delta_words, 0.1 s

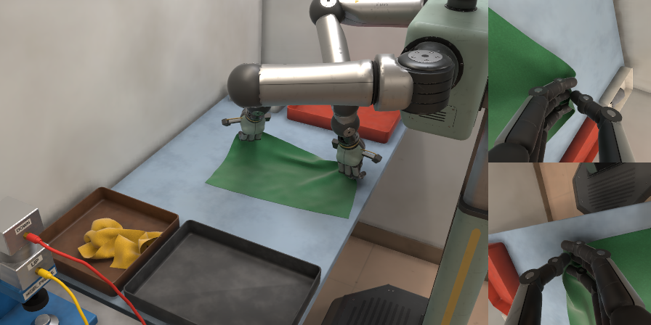R 341 896 1264, 29 90 31, -53 42 -74, 0, tips 0 -8 143, 23 -3 144, 0 10 148, -23 -1 144. L 12 854 1424, -12 79 60, -13 -61 78, 0, tips 0 10 143, 23 2 145, 0 -7 148, -23 0 145. Base. Camera 933, 0 56 83, 100 0 0

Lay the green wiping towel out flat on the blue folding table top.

R right 0 tipaway 0t500508496i500500500m500490496r500499499 L right 0t500497499i500500500m500507497r500500500 B500500500
